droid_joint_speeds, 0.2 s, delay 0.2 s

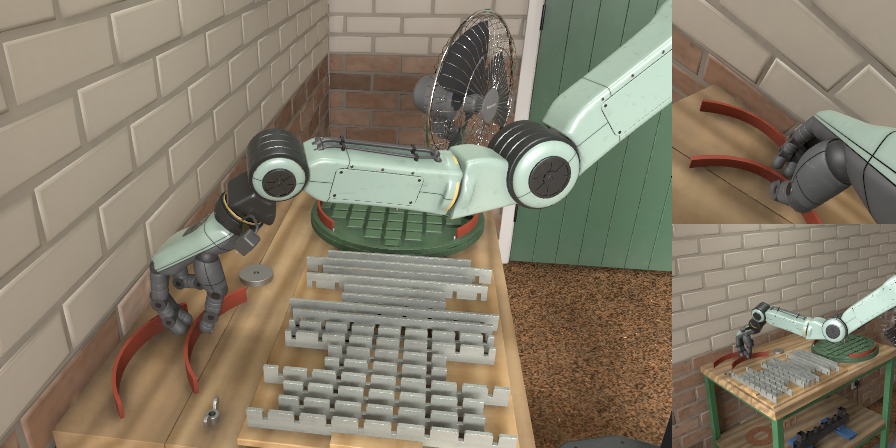R joints -3 45 56 -14 -67 23, 859 9 20, 0 0 -100, 95 -33 0, 15, tips 19 40 149, 30 74 150, 8 74 149, -14 48 80. Torso joints 627. Base. Camera 776 733 514, -14 -88 -44, -99 16 -1

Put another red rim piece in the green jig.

[0.00, 0.00, 0.00, 0.00, 0.00, 0.00, 0.98, 0.000, 0.015, 0.000, 0.000, -0.012, 0.000, 0.000, -0.013, 0.000, 0.000, 0.000, 0.000, 0.000, 0.000, 0.000, 0.00]
